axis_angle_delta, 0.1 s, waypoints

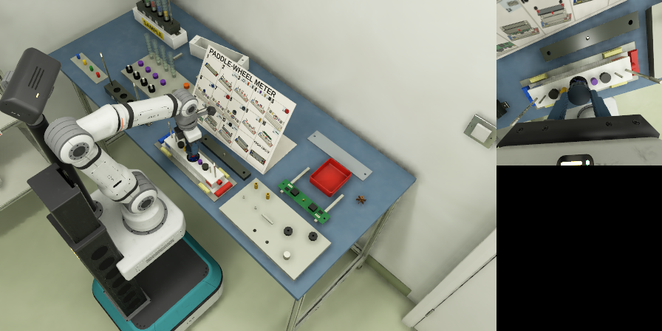R 303 -8 96, 0 0 -100, -24 -97 0, 43. Base. Camera -207 -819 1356, 39 40 -83, 72 -69 0

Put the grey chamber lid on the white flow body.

position: 0.1 0.2 -1.3; rotation: 0.71 -0.62 -0.33 0.3; gripper: 3.9
base: 0.0 0.0 0.0
